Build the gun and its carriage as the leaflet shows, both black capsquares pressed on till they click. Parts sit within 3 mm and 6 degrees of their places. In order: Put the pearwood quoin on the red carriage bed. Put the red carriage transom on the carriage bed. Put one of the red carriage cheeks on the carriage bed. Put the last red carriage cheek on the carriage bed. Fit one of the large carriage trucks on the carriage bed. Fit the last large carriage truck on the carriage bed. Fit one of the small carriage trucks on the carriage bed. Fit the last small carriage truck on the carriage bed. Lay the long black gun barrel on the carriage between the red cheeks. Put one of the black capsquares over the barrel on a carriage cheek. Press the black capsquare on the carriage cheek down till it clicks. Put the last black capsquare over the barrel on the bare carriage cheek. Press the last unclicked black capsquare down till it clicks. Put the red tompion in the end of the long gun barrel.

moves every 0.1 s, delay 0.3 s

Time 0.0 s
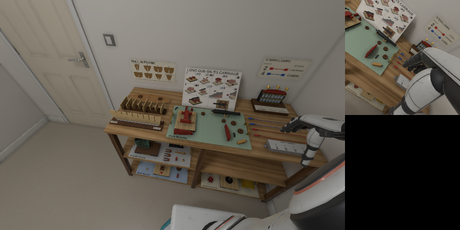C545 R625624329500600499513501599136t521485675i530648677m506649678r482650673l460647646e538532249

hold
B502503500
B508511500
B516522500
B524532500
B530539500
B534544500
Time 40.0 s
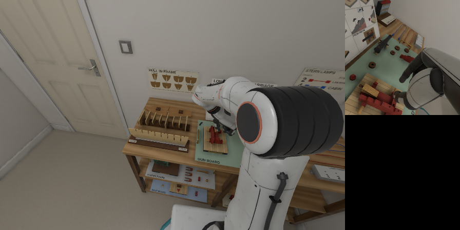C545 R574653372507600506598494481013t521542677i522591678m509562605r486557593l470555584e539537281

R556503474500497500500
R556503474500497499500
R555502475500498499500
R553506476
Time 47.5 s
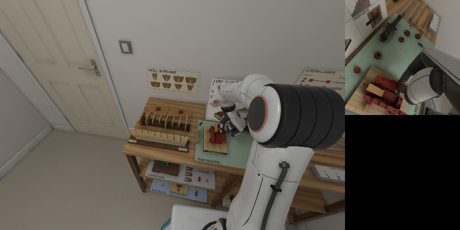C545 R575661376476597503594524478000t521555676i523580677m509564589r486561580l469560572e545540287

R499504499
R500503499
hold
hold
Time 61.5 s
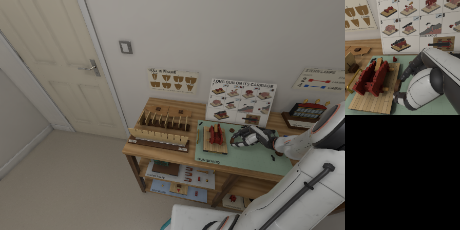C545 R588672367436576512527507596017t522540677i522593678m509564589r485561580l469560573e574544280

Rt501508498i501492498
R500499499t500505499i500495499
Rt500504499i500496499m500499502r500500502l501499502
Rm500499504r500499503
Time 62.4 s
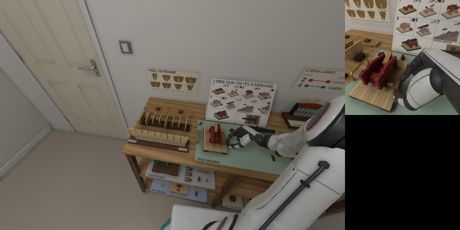C545 R584674367444582508515500599017t522540677i521594678m510563593r486560583l469558575e572544282

R500500499
hold
R498500500501499500500
R495500500
R493500500501499500500
R494500500
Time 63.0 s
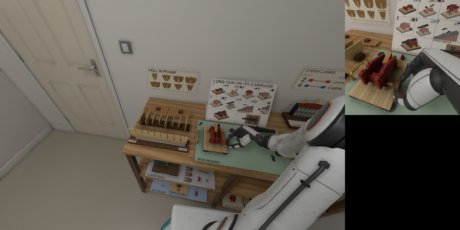C545 R584675367444582508515500599017t522540677i521594678m510563594r486560584l469558576e573544282

R496499500
R496499500
R496499500
hold
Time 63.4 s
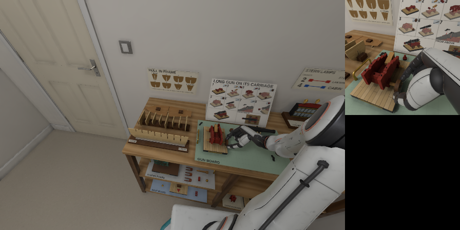C545 R582675367444582508513499599017t522540677i521594678m510563594r486560584l469558576e572544283

hold
hold
R496499500
R492499501
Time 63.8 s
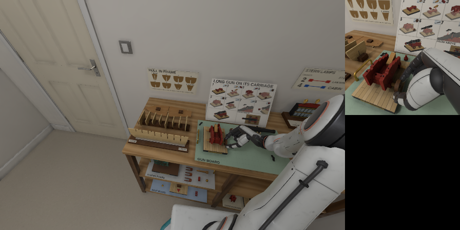C545 R581675367444582508513499599017t522540677i521594678m510563594r486560584l469558576e572544283

R490500501
R491500500
R495499500
hold
hold
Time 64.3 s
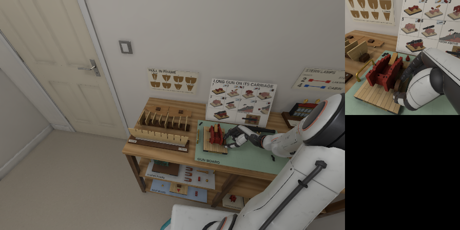C545 R578675368444582508513499599017t522540677i521594678m510563594r486560584l469558576e570544283

Rt500503499i501496499r500500501
Rt500501500i500499500r500500501
Rt500499500i500501500r500500499
Rt500499500i500501500r500500499
Rt500498500i500502500
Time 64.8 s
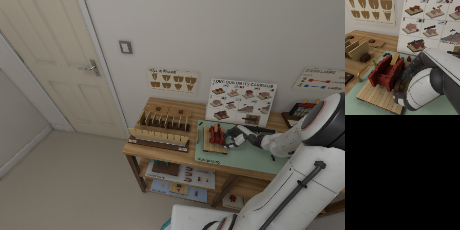C545 R577675368444582508513499599018t521539677i521594678m510563594r486560584l470558576e570543283

Rt501498500i500503500
Rt501494500i500505500m500499502r500500501l500500501
Rt500494500i500505500m500498505r500499503l500498503
Rm499499507r500501505l501498506
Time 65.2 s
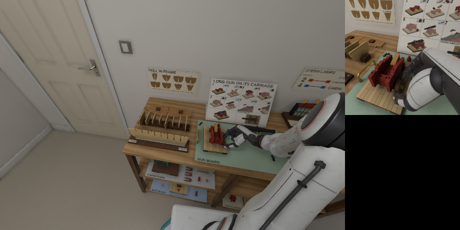C545 R577675368444582508513499599021t521537677i521596678m510563594r486559584l470558576e570543283

Rm499500507r500501505l501499506
Rm500500503r500500503
Rm500500503r500499502l500500502
R501498499m500501503r500499502l500500502
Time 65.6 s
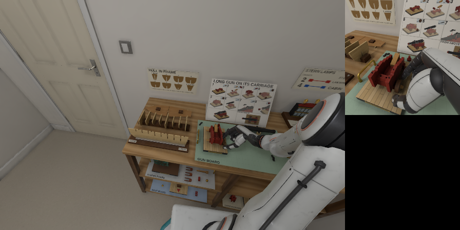C545 R577675368444582508513499599029t521531677i521602678m509561601r486560588l470556581e570543283

R506490497501502499500
R513481496502505499500r500499502
R516477494501512505500
R515477494499519512500r500499501
R515476494498523517500r500499501
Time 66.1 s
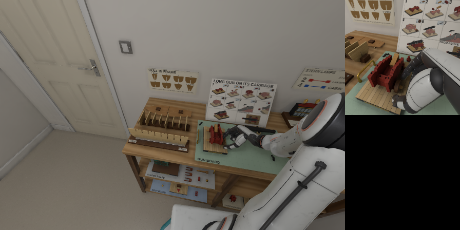C545 R578673368444582509514498599029t521531677i521602678m509562605r486559592l469556585e569543281

R514476493497525520500
R513478493497524520500
R512479493498523521500
R511480494499523522500
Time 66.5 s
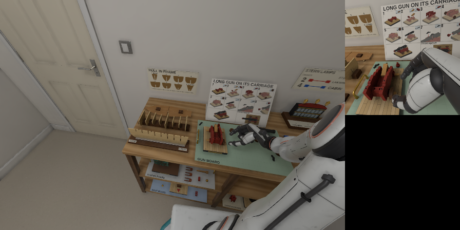C545 R585662366437573525540503592030t521531677i521602678m509562605r486557593l469556585e566539273

R511481493500523522500
R511483493500522522500
R512484493500522523500
R513486494501522524500
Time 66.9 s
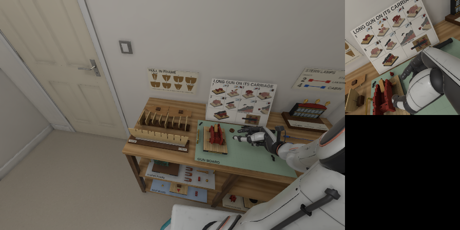C545 R590652365430552548566524571030t521531677i521602678m509562605r486557594l469556585e561536267

R514488493501521525500
R514490493502520524500
R515492493502520524500
R515495494502519525500
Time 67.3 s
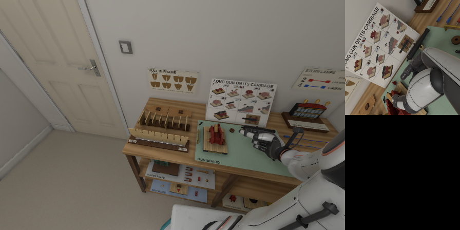C545 R596644363436528572574549547030t521531677i521602678m509562605r486557594l469556585e557534262

R516497494503519525500
R516499494503519525500
R516500494504518525500
R516501495504518526500
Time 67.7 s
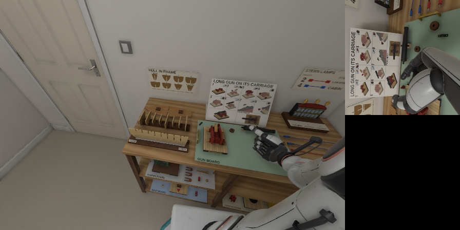C545 R604639362456504590562574527030t521531677i521602678m509562605r486557594l469556585e554533259

R516502495505518526500
R515501495505517525500
R516501495506517526500
R516501496507517526500
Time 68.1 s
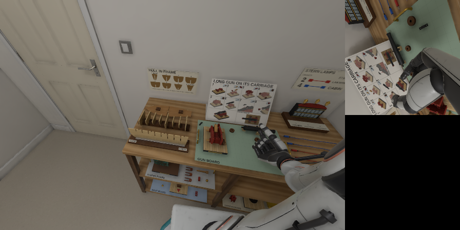C545 R613638359486487598534592518030t521531677i521602678m509562605r486557594l469556585e554533259

R517503497507517526500
R517505497507517526500
R516507497508516526500
R515509497508516526500
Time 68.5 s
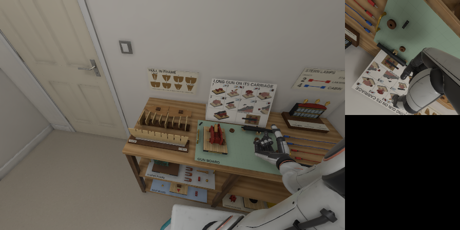C545 R622638357519478596501598522030t521531677i521602678m509562605r486557594l469556585e555533260

R515511498508516526500
R514513498508515526500
R512516499509515527500
R511517499509515526500
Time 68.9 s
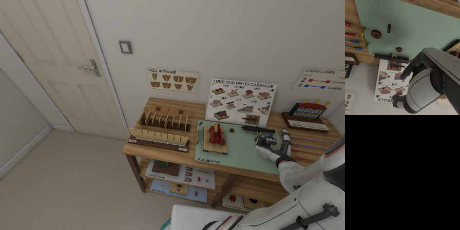C545 R631642356551482584471588537030t521531677i521602678m509562605r486557594l469556585e557534261

R510518499509515526500
R510520499509515527500
R510521500509515526500
R511522500510516525500
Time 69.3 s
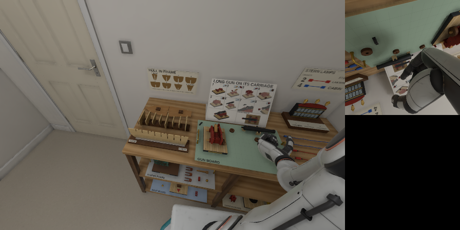C545 R638649354574497567450565557030t521531677i521602678m509562605r486557594l469556585e562536265

R512523500510516525500
R513524499510516525500
R513525499510516523500
R512522500507512517500
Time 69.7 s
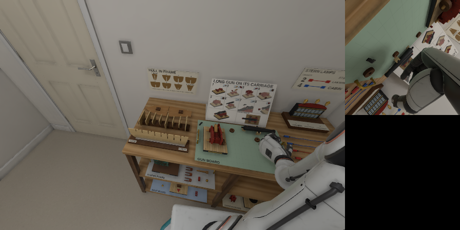C545 R644660353585521549447534578030t521531677i521602678m509562605r486557594l469556585e568539270

R510518501505507511500
R505510501502504505500
R501503500
hold
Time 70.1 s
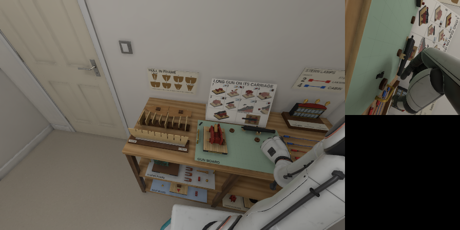C545 R649672352583544534459506591030t521531677i521602678m509562605r486557594l469556585e576543276

hold
R503508502500499500500
R507517504
R508520504
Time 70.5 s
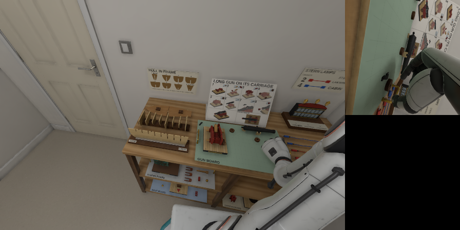C545 R651675352582547532463502593030t521531677i521602678m509562605r486557594l469556585e578545277

R506515503
R503508501
hold
hold
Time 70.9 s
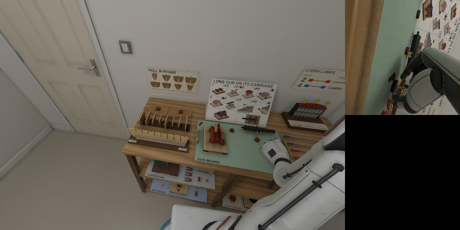C545 R653681354582548532462502592030t521531677i521602678m509562605r486557594l469556585e583549281

R500500500
Rt500503500i500496500
Rt500505500i500494500
Rt500505500
Rt500505500i500493500
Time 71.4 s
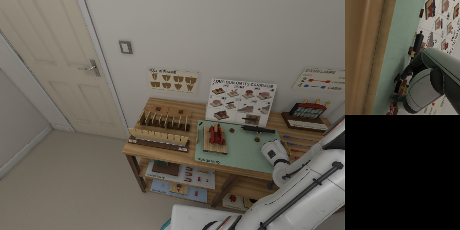C545 R654683354582547533462502592029t521531677i521602678m509562605r486557594l469556585e585551282

Rt500504500i500493500
Rt500504500i500493500
Rt500504500
Rt501503499i501494498r500500499l501500499
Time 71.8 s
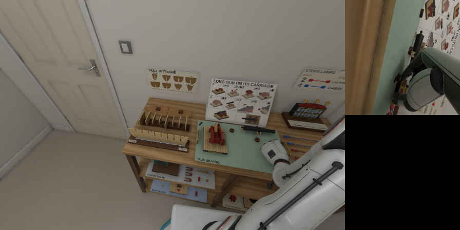C545 R654683354582547533462502592020t521537677i521597679m509562605r486557594l469556585e585551282

Rt501506498i502490497m500500497r500500497l501500497
R500498499t501510498i502488497m500499495r500500496l501500496
R499496499t501510498i501490498m500500495r500500496l501501496
R499494500t501508498i501492498m500500495r500500496l501501496
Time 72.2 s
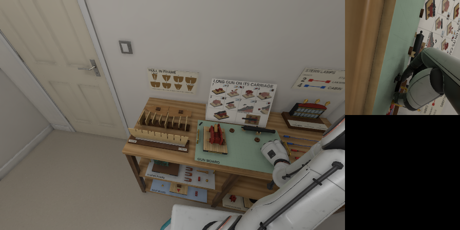C545 R654683354582547533462502592018t521538677i521594678m509562605r486557593l470556584e585551282

R499491500t501505499i501495499m500500496r500500496l501501497
R500489499t500504499m500500496r500501496l500500497
R500487499i500495499m500500496l500501497
R499487500r499502498l500501499
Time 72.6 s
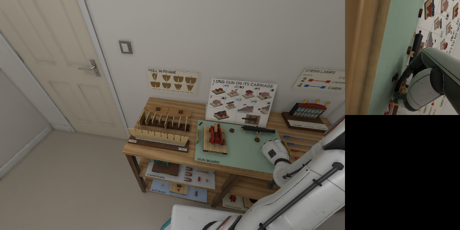C545 R654682354582547533462502592017t521539676i521593678m509562599r486557588l470557579e584550281

R499489500
R500493500
hold
hold
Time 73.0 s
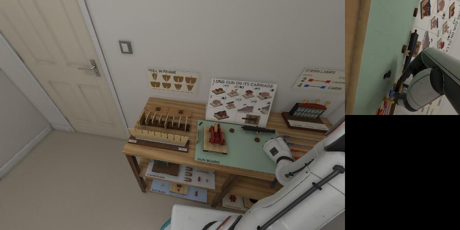C545 R654677354582547533462502592018t521538677i521593678m509562594r486558584l470558576e581547279

hold
R495487499502497499500
R490473499505494497500
R484461499507489496500
R478456500508484497500t501507499i501494499l500500499
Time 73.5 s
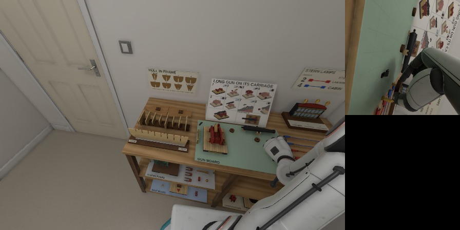C545 R654676354582547533462502592018t521538677i521593678m509562594r486559584l470558576e580546278

R472459501508480498500i501493498m500501499r500501498
R467465502507477499500t501508498i501492498m500501497r500501497l500501498
R464478503505476502500t500509498i501490498m500501497r500501497l500501497
R462488504503474504500t500510498i501490498m500501497r500501497
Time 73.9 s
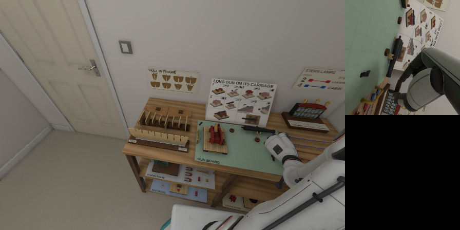C545 R647660355577540549448496585018t521538677i521593678m509562594r486559584l469558576e573541270

R462494505501472505500r499502498
R463498505498470505500t501510498
R466499506496469505500
R468499506494469503500
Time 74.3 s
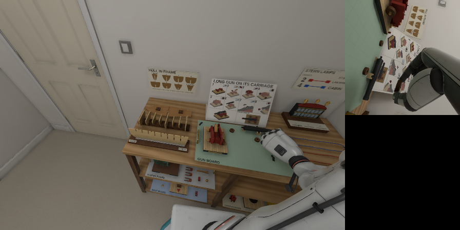C545 R630649358555537575422489562018t521539676i521593678m510564590r486560580l469559573e571538265

R470499507492468501500
R471499507490469500500
R473499508489470498500
R473498508489470496500
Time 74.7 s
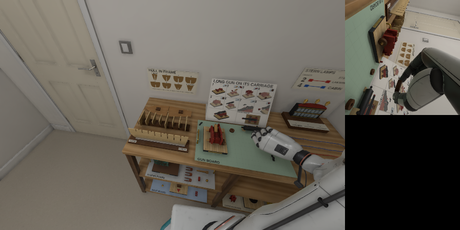C545 R613649361516543589404487523018t522539676i521593678m510564590r485561580l468559573e576541268

R473497509487471494500
R473497510486472493500
R472497510486473491500
R472497510486474490500
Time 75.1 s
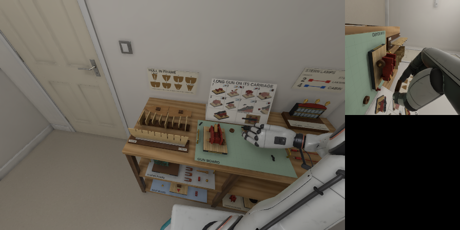C545 R599649363479557579402491481018t522539676i521593678m510564590r485561580l468559573e579545277

R470497510485475488500
R469497510484476487500
R467497510485477485500
R465498510485478484500
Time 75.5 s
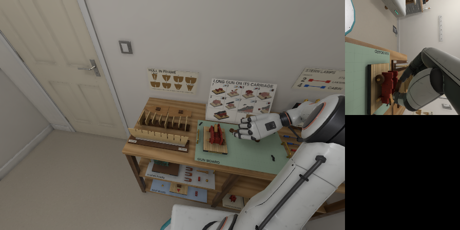C545 R587648366460575553417495444018t522539676i521593678m510564590r485561580l468559573e575548288

R464498509485479482500
R463498509486480481500
R461500509487481479500
R460504508488482478500
